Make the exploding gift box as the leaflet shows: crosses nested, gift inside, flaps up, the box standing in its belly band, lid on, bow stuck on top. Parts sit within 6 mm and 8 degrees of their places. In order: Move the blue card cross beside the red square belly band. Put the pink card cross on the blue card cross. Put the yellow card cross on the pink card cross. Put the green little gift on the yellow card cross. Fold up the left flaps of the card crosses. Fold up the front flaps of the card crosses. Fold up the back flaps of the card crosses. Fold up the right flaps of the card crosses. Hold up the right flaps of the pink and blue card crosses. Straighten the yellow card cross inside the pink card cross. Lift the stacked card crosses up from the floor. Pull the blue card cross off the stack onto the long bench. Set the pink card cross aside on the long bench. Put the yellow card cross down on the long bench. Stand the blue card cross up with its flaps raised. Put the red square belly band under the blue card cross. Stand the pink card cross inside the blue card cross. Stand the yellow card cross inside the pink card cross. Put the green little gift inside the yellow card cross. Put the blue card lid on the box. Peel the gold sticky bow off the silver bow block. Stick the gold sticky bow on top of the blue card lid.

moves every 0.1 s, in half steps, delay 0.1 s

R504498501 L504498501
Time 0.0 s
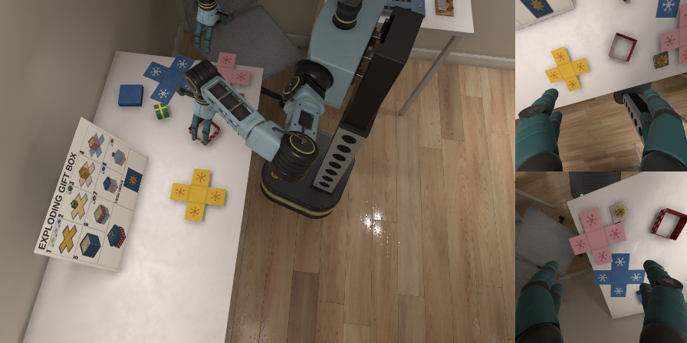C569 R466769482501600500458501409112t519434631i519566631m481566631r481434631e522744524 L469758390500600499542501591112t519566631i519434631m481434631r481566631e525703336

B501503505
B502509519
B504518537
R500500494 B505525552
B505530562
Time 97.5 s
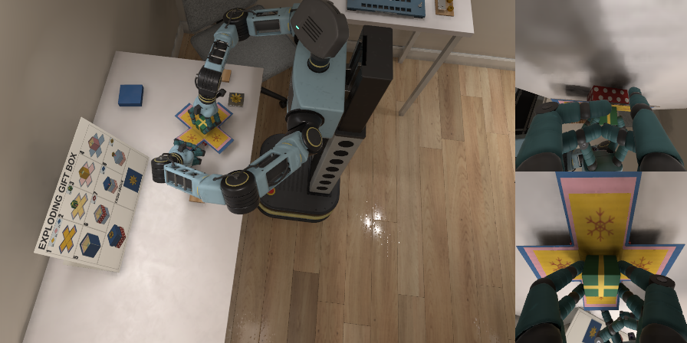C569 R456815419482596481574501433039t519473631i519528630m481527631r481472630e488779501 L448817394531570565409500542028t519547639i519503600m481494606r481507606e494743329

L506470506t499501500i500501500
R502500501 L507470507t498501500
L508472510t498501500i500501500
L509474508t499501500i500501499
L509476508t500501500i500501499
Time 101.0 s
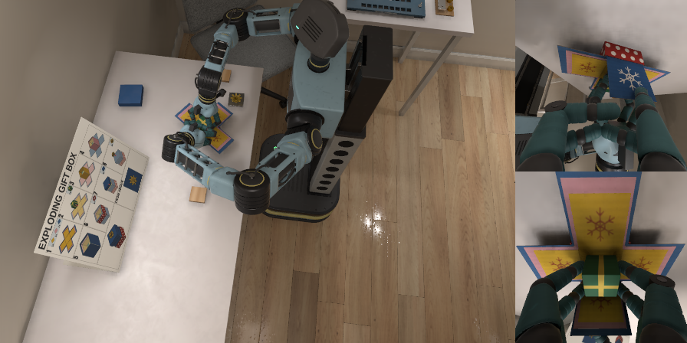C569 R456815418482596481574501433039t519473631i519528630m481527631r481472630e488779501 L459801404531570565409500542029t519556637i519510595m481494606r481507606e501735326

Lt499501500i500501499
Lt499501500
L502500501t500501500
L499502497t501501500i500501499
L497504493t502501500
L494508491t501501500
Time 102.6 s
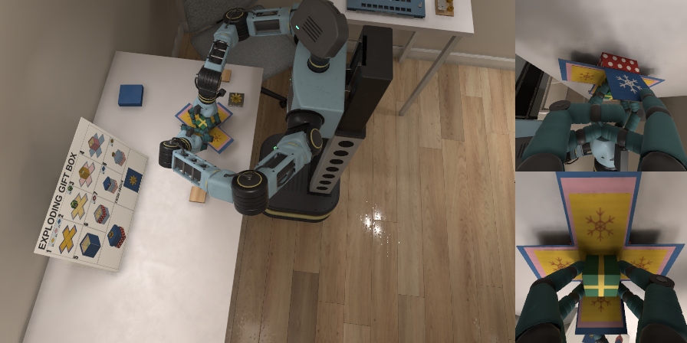C569 R456815419482596481574501433039t519473631i519528631m481527631r481472630e488779501 L456803400531569565409500542033t519563634i519514592m481494606r481507606e500737326

Lt500504498
Lt500504498
Lt500504498i500501499
Lt500504498
Lt500504498
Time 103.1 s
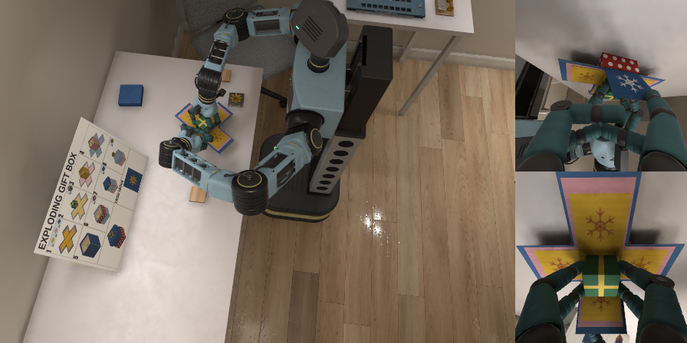C569 R456815419482596481574500433039t519473631i519528631m481527631r481472630e488779501 L456803400531570565409500542038t519569631i519515591m481494606r481507606e500737326

Lt500504498i500501499
Lt500504498
Lt500504498
Lt500504498i500501499
Lt500504498
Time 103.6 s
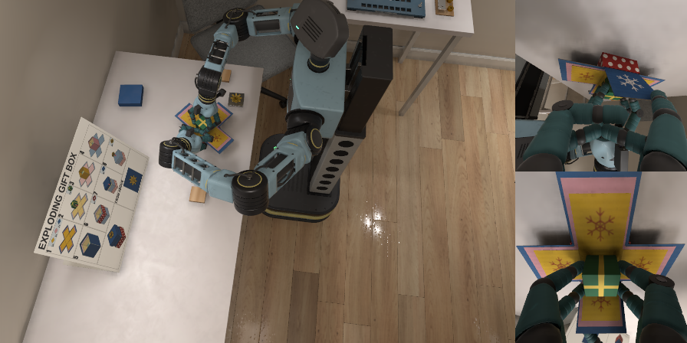C569 R456815419482596481574500433039t519473631i519528631m481527631r481472630e488779501 L456803400531570565409500542043t519575628i519516590m481494606r481507606e500737326

Lt500504498
Lt500503498i500501499
hold
hold
Lt500502498i500501499
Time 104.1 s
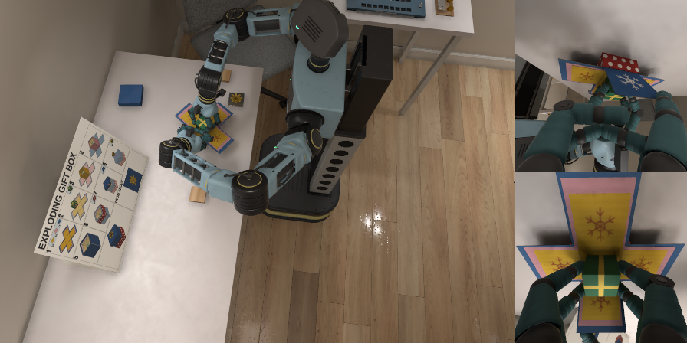C569 R456815419482596481574500433039t519473631i519528631m481527631r481472630e488779501 L456803400531570565409500542046t519579625i519517589m481494606r481507606e500737326

Lt500503498
Lt500504497
Lt500504497i500501499
Lt500504497
Lt500504497
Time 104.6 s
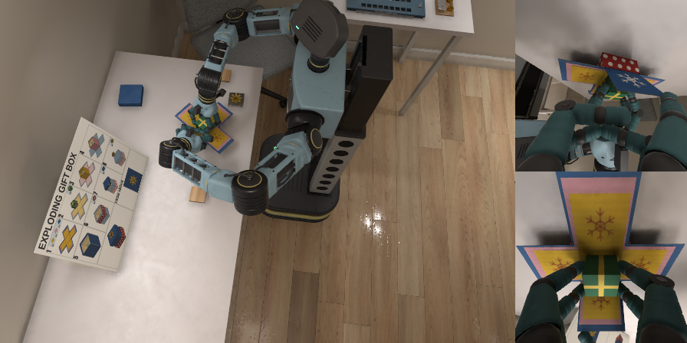C569 R456815419482596481574500433039t519473631i519528631m481527631r481472630e488779501 L456803400531570565409500542050t519584622i519518588m481494606r481507606e500737326

Lt500504497i500501499
Lt500499501i500500501m500501500r500499500
Lt500496503i500499502
Lt500497502m500501500r500499500
Li500499502m500501500r500499500
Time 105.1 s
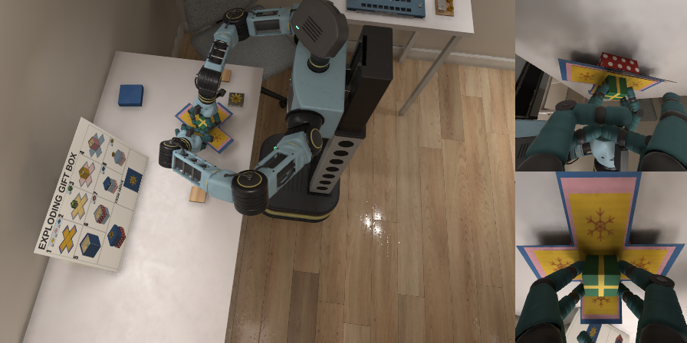C569 R456815419482596481574500433039t519473631i519528631m481527631r481472630e488779501 L456803400531570565409500542050t519585621i519518588m481494607r481507607e500737326

Lt500499501i500499502
Lt500497502i500499502m500501500r500499500
Lt500498501i500499502m500501500r500499500
Lt499500500i500499502
Ri500487497r500512498 Lt500499500i500499502m500501500r500499500
Li500499502
Li500499502m500501500r500499500
Lm500501500r500499500
Lt500499501
Li500500501m500501500r500499500
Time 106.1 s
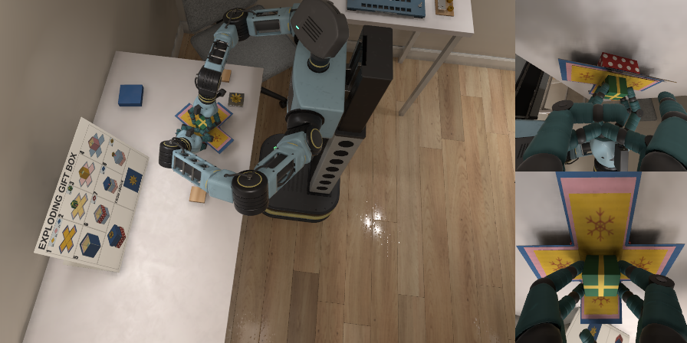C569 R456815418482596481574501433039t519473631i519528631m481527631r481472631e488779501 L456803400531570565409500542049t519581623i519516593m481493608r481507608e500737326

hold
Lt500501500i500500501m500501500r500499500
Lt500501499i500500501m500501500r500499500
Li500500501
Li500500501m500501500r500499500
Li500500501
Lt500500501i500500501m500501500r500499500
Lt500499501i500500501
Lt499500500i500500501m500501500r500499500
Li500500501
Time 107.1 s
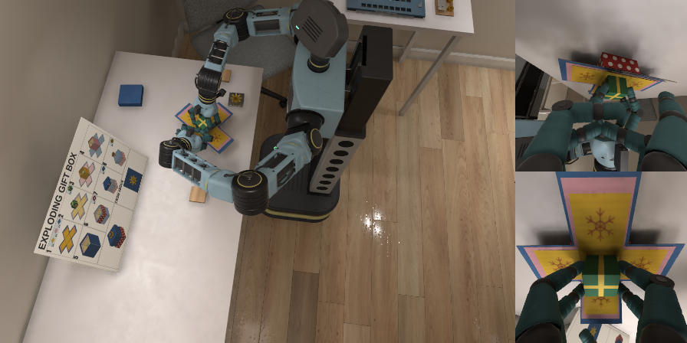C569 R456815418482596481574501433039t519473631i519528631m481527631r481472631e488779501 L456803400531570565409500542049t518581624i519516596m481493610r481507610e500737326

Lt500501499i500500501m500501500r500499500
Li500500501
Li500500501m500501500r500499500
Li500500501
Li500500501m500501500r500499500
Li500500501
L499496502i500499506m500506502r500494502
L491486499
L481472497i500499506m500507502r500494502
L470458495i500498506m500507502r500493502
L468452491i500498506m500507501r500493502
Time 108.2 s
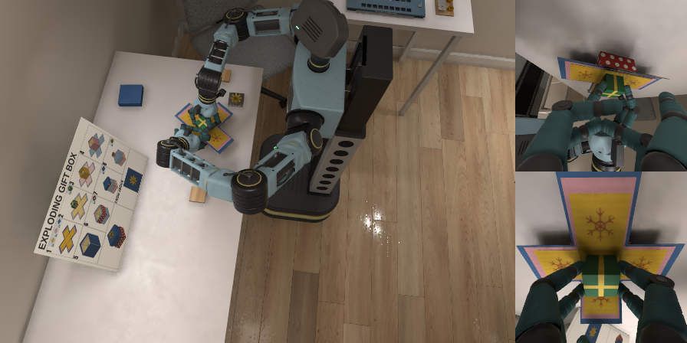C569 R456815418482596481574501433039t519473631i519528631m481527631r481472631e488779501 L454801400531570565409500542051t519581623i519514604m481495616r481507615e500736327

L483462482i500498506m500507501r500493502
L505480470i500498506m500507501r500493501
L527498455i500497506m500507501r500493501
L542512446i500497506m500507501r500493501
L552516443i500497506m500507501r500493501
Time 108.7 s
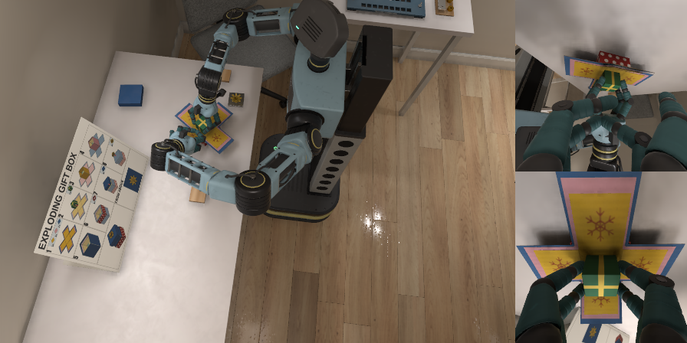C569 R456815418482596481574501433039t519473631i519528631m481527631r481472631e488779501 L453796394530570565409500542054t519581623i519511613m481494623r481506623e502736326

L555518445i500497505m500507500r500493501
L553516451r500492499
L547514457
L536510466
L525508476m500508497
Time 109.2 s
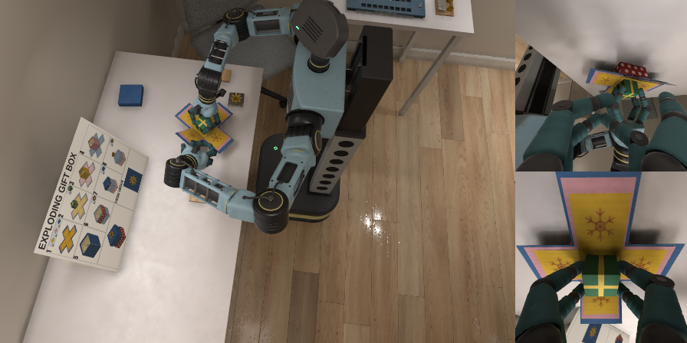C569 R456815418482596481574501433039t519473631i519528631m481527631r481472631e488779501 L463799383530569566409500542058t519581623i519508618m481494627r481506628e513743316

L515504488
hold
hold
hold
Lt500494504i500496504m500505499r500495499
Lt500482508i500493506
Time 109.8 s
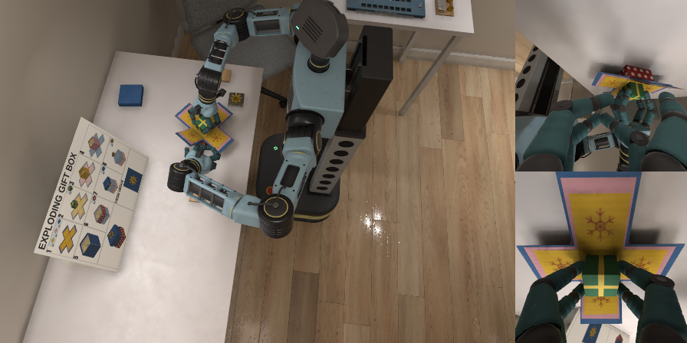C569 R456815418482596481574501433039t519473631i519528631m481527631r481472631e488779501 L465800381531569565409500542058t519581623i519508619m481494628r481506628e517746313

Lt500482507i500493506
Lt500486504i500494505m500505498r500495498
Lt500487501
Lt500488501
Lt500492500
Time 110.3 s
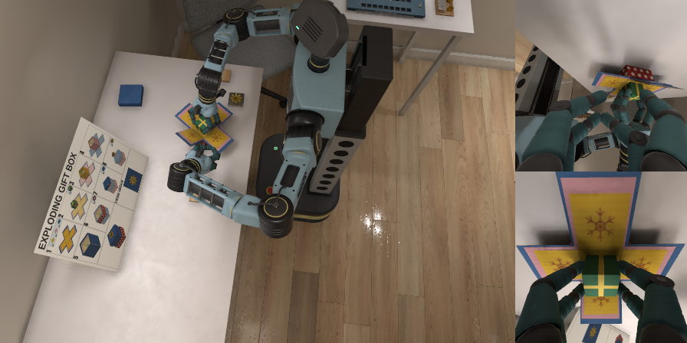C569 R456815418482596481574501433039t519473631i519528631m481527631r481472631e488779501 L465800381531570565409500542042t519557631i519500626m481494629r481506629e517746313

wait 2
Rt500504500i500494499m500493499r500506499
Rt500499500i500499500m500499500r500499500
Rt500498500i500502500m500502500r500498500
Rt500496500i500504500m500504500r500496500
Rt500490500i500511500m500512500r500490500
Rt500486500i500514500m500515500r500486500
R503500502t500490500i500511500m500511500r500490500
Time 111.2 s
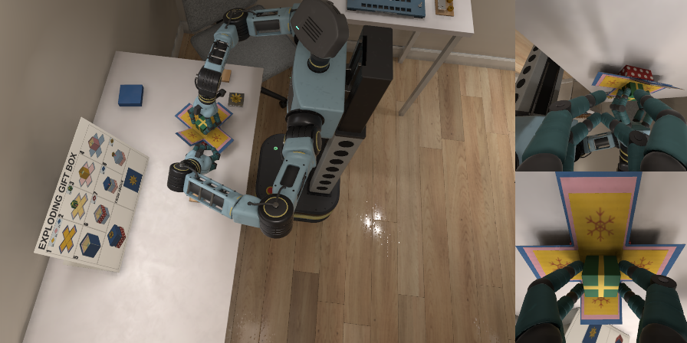C569 R456815418482596481574501433049t519467631i519532631m481532631r481467631e488779501 L465800381531570565409500542036t519552631i519499626m481494629r481506629e517746313

Ri500506500
hold
hold
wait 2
R502490501t500488500i500512500m500512500r500488500
R502478501t500476500i500523500m500523500r500476500
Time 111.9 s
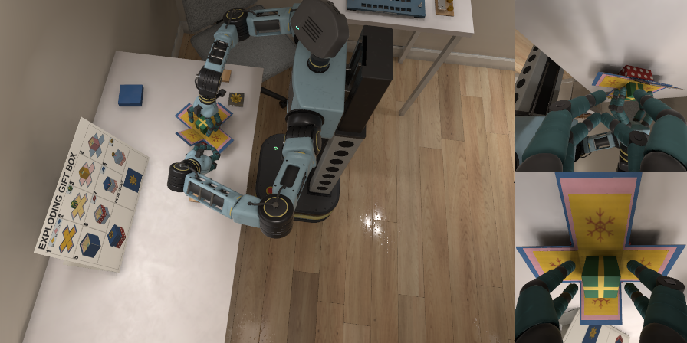C569 R456816419482596481574501433070t519457631i519543631m481543632r481457631e488779501 L465800381531570565409500542036t519552631i519499626m481494629r481506629e517746313

R503462502
R502452504
R493456507502500497500m500505499
R482466512506500494500
R468480520508500491500
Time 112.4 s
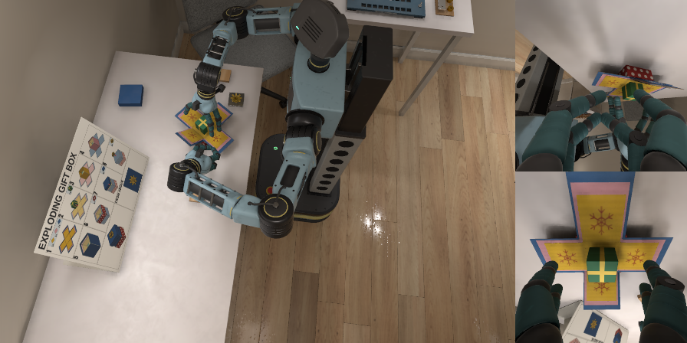C569 R456808419482597481574500433112t519433631i519566631m481565631r481434631e488776500 L465800381531570565409500542036t519552631i519499626m481494629r481506629e517746313

R457492525511498490500
R454500527512498489500
R454502527515500488500
R456502526514500490500
R460504524511500490500
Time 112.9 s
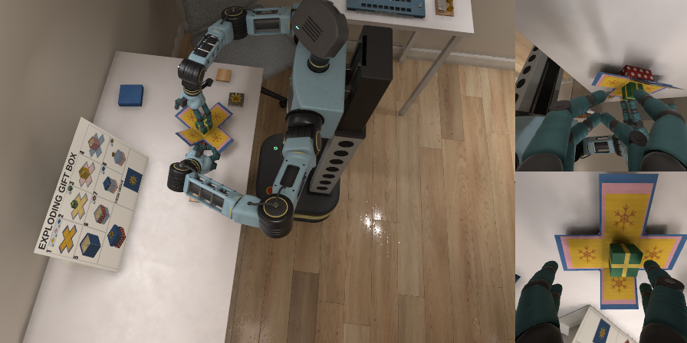C569 R447807424491599489574500433112t519433631i519566631m481566631r481434631e487772496 L465800381531570565409500542036t519552631i519499626m481494629r481506629e517746313

R470504521509500494500
R480502516505500496500
R491500511504500498500
hold
R501500503
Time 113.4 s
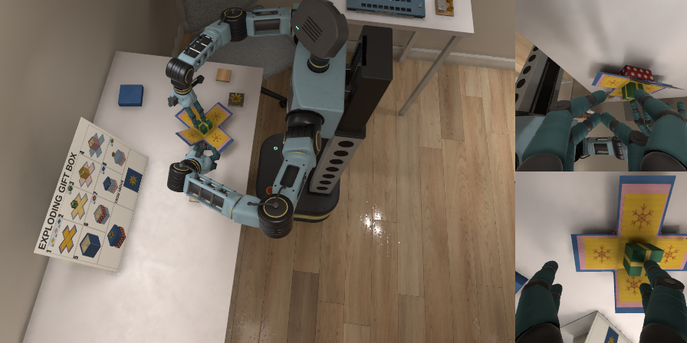C569 R441808427495600494575500433112t519433631i519566631m481566631r481434631e486770493 L465800381531570565409500542036t519552631i519499626m481494629r481506629e517746313

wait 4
R503500502
R502502501
hold
R502504501
hold
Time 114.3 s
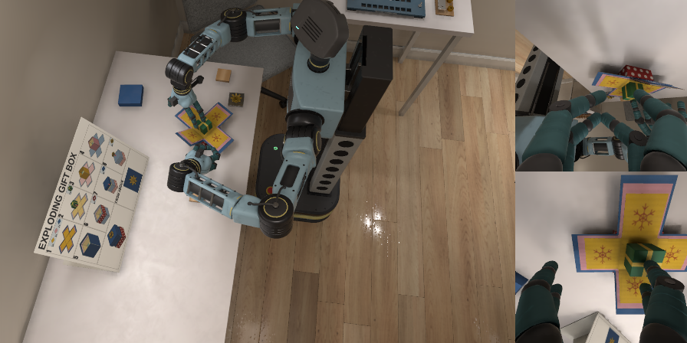C569 R441808427495600495575500433112t519433631i519566631m481566631r481434631e486770492 L465800381531570565409500542036t519552631i519499626m481494629r481506629e517746313

R503504502
hold
R502502501
R502502501
hold
R502502501
hold
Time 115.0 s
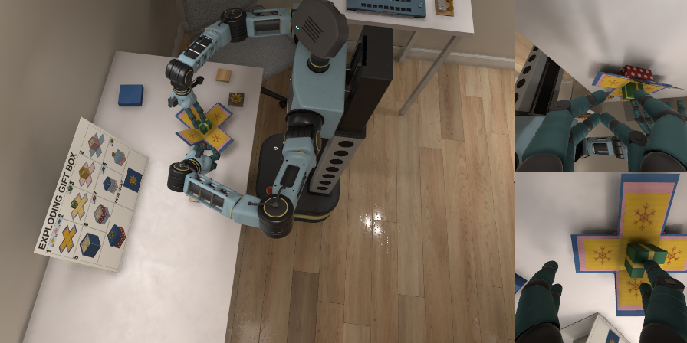C569 R441809427496600495575500433112t519433631i519566631m481566631r481434631e486770492 L465800381531570565409500542036t519552631i519499626m481494629r481506629e517746313

hold
L508506503
R503502502 L514516504
Ri500499501 L520530506
L525538509
L527542510
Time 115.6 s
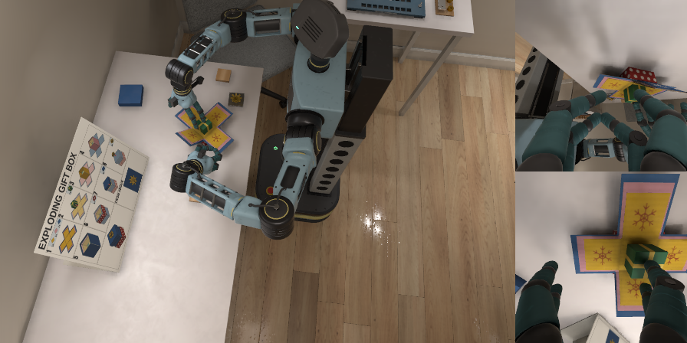C569 R441809427496600494575499433112t519433631i519567631m481566631r481434631e486771492 L467803382531569565409500542036t519552631i519499626m481494629r481506629e517748312

L528544511
L529544510
L528546509
L529546510
L529546510
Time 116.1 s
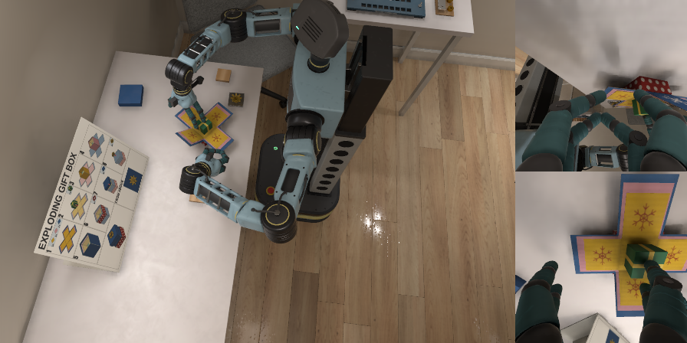C569 R441809427496600494575499433112t519433631i519567631m481566631r481434631e486771492 L472813384531569565409500542036t519552631i519499626m481494629r481506629e519753311

L527542510
Ri500498500 L523536508
L519528508
L516520505
hold
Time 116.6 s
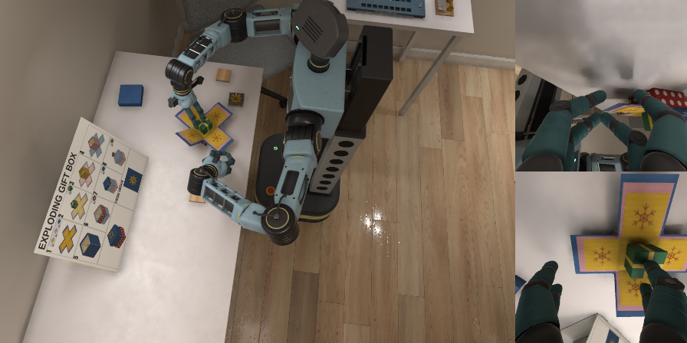C569 R441809427496600494575499433112t519433631i519566631m481566631r481434631e486771492 L476821385531569565409500542036t519552631i519499626m481494629r481506629e520756310

Ri500498501
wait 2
L507500504
L511502509
L518504517
L523504523
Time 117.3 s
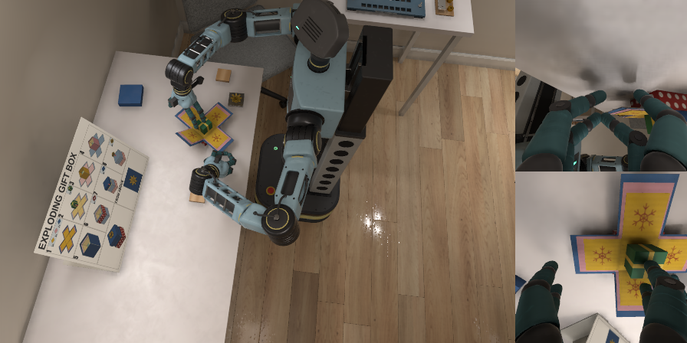C569 R441809427496600494575499433112t519433631i519566631m481566631r481434631e486771492 L477822386531570565409500542036t519552631i519499626m481494629r481506629e521757310

Ri500498502 L526506526
L526506526
L523504523
L520498520
L515488514e500490500
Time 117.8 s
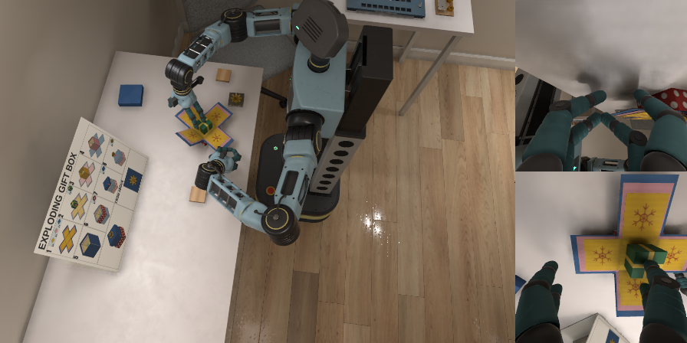C569 R441809427496600494575499433112t519433631i519566632m481566631r481434631e486771492 L482824391531570565409501542036t519552631i519499626m481494629r481506629e521757310

L512476510
R502502501i500497500 L507468504e504482501
L505464503t500499500
L501462503
L499462504
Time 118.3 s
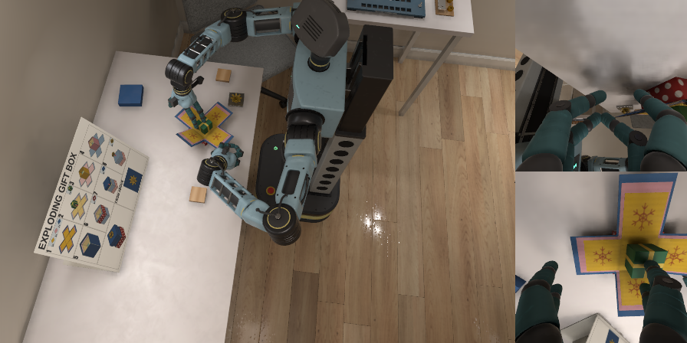C569 R441809427496600494575499433112t519433631i519566631m481566631r481434631e486770492 L484819393531570565409500542037t519552631i519499626m481494629r481506629e521754310

R502500501 L498462506t499499501
L497462508
L493462510
L491464511t500501500
R502502501 L488468514t500502499
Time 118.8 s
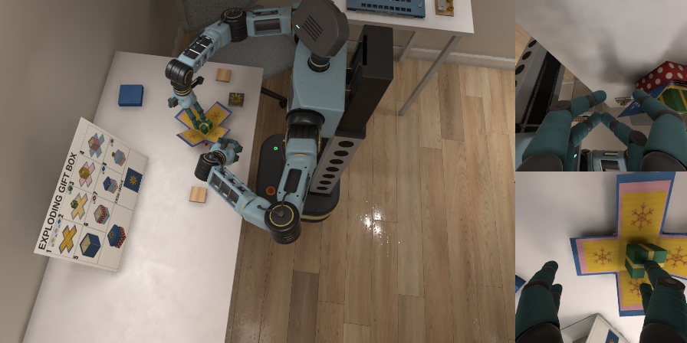C569 R441809427496600494575499433112t519433631i519566631m481566631r481434631e486770492 L483812394531570565409500542035t518551632i519499626m481494629r481506629e522751310

L486470517t501503498e481480511
L482474520
R501500503i500497502 L480476520t501502498
L479478522t501500499
L477482523t500499501
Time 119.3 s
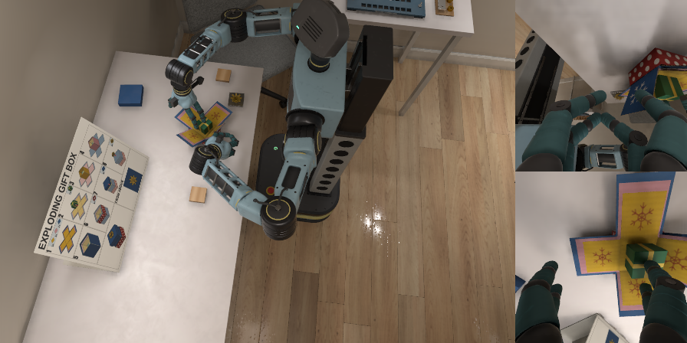C569 R441809427496600494575499434112t519433631i519566631m481566631r481434631e486770492 L479806397531570565409501542038t519553630i519499626m481494629r481506629e518747312

R502502501 L480486523t499497502
Ri500496501 L481490521t498497503
R502502501 L486492517t498497503
L491494513t498499502
Lt499502500
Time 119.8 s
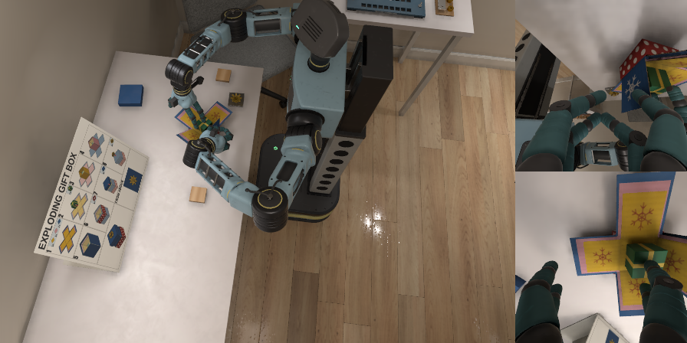C569 R441809427496600494575499434112t519433631i519566631m481566631r481434631e486770492 L475803401531570565410501543034t518549633i519499626m481494629r481506629e512741316

L499498504t501505498
Ri500496502 Lt502507495
Lt503507494
Lt503505494
Lt502502497
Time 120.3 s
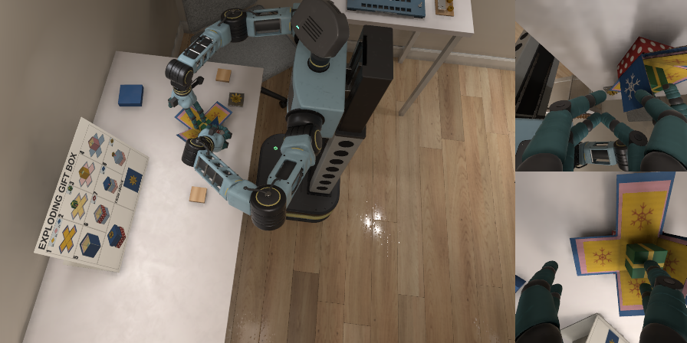C569 R441809427496600494575499433112t519433631i519566631m481566631r481434631e486770492 L474803402531570565409500542039t519554629i519499626m481494629r481506629e511740317

Lt500497502
Lt498493507
L501498503t495492507
L499498504t493491506
L498498506t494493504
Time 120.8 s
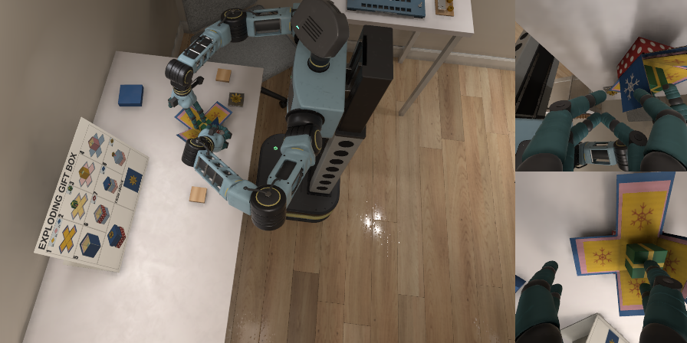C569 R441809427496600494575499433112t519433631i519566631m481566631r481434631e486770492 L474803402531570565409500542035t519550632i519499626m481494629r481506629e511740317

L498498506t497499501
L496500507t503507496
Ri500495501 L496500507t507509494
Lt509508493
Lt508506492
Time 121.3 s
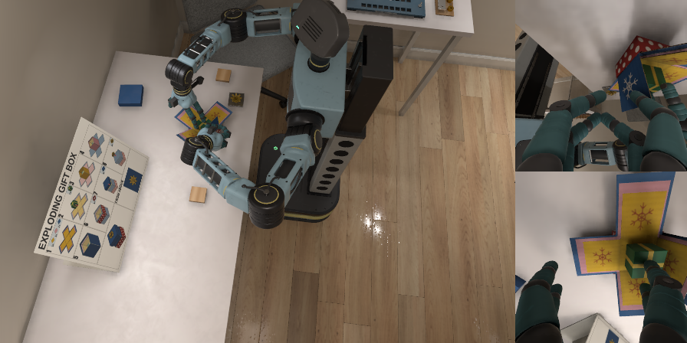C569 R441809427496600494575499433112t519433631i519566631m481566631r481434631e486770492 L473803403531570565409501543034t517549632i519499626m481494629r481506629e510739318

hold
Lt501505497
Ri500496502 Lt495503504
Lt492493508
Lt491492507
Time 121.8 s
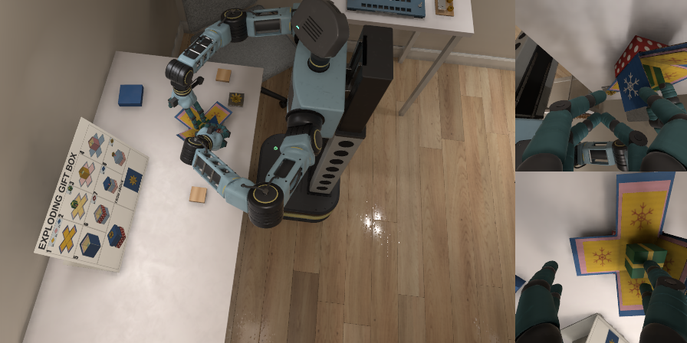C569 R441809427496600494575499433112t519433631i519566631m481566631r481434631e486770492 L473803403531570565409500542041t523557626i519499626m481494629r481506629e510739318

Lt489491506
Lt491492503
Lt497496501
Lt506503497
Lt510509494
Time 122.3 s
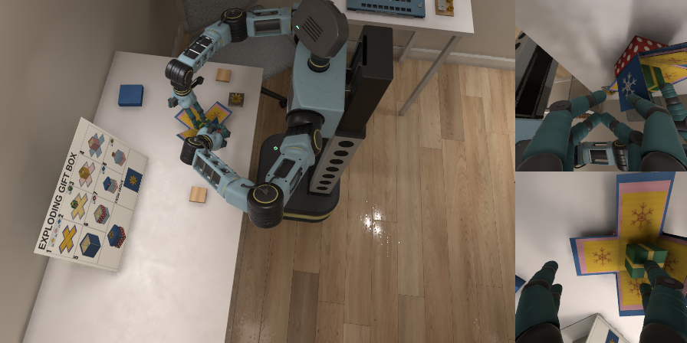C569 R441809427496600494575499433112t519433631i519566631m481566631r481434631e486770492 L473803403531570565409500542029t510544635i519499626m481494629r481506629e510739318

Lt510508494
Lt508507492
Lt506505494
L502498501t503508497
L505498496t498505504
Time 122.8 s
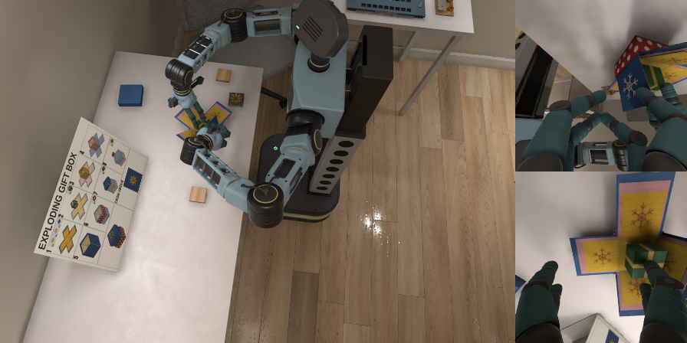C569 R441809427496600494575499433112t519433631i519566631m481566631r481434631e486770492 L473803403531570565409500542038t523553626i519499626m481494629r481506629e510739318

L511498490t492493508
L518500483t491492507
L525506476t489491506
L528512475t490490503
L529516474t500498500
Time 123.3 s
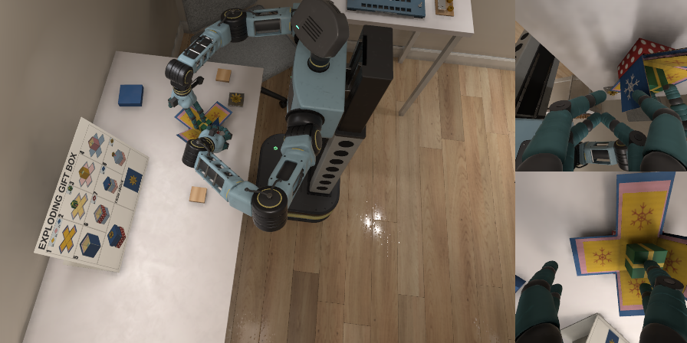C569 R441809427496600494575499433112t519433631i519566631m481566631r481434631e486770492 L475803400531569565409500542035t515550633i519499626m481494629r481506629e513742316

L529520478t506503497
L528522480t507506497
L524522482t504505497
L522522485e522544485
L517518489t501501499
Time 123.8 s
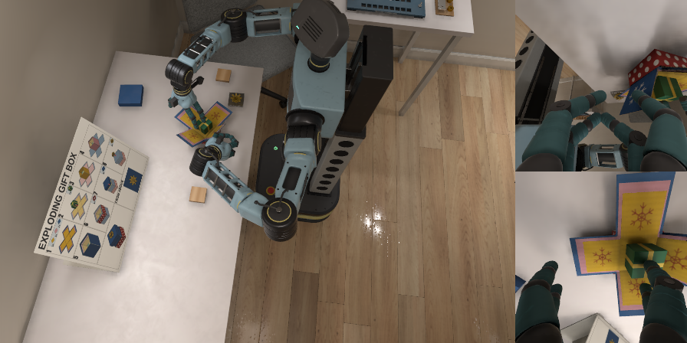C569 R441809427496600494575499433112t519433631i519566631m481566631r481434631e486770492 L480807395530569565409500542035t518550632i519499626m481494629r481506629e520750311

L513512494
L509506497
Ri500496502
hold
hold
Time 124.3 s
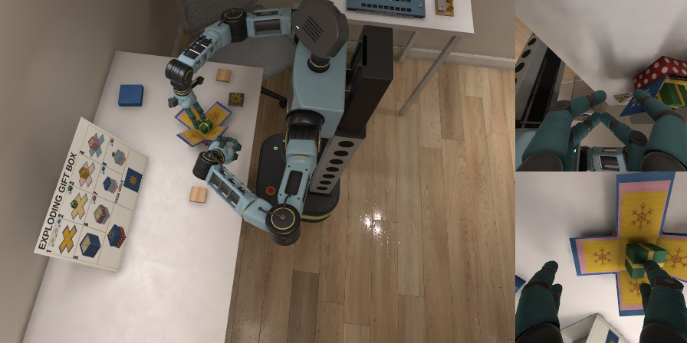C569 R441809427496600494575499433112t519433631i519566631m481566631r481434631e486770492 L482810394531569565409500542036t518551631i519499626m481494629r481506629e522755309

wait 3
L503500499
hold
Ri500496501
hold
hold
R501490503 L499498497
R499478504 L497496493
